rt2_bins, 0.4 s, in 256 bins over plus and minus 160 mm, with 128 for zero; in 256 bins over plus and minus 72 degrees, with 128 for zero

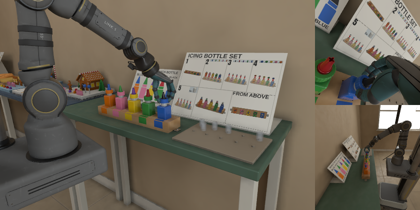R 451 -44 114, -1 1 -100, 97 -26 -1, 26, tips 12 21 104, 20 59 105, 5 59 105. Base. Camera -97 -661 329, 62 74 -28, 76 -65 -4

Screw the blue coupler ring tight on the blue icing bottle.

0 128 128 128 129 128 69 219 128 128 128 128 128 128 128 128 128 128 128 128
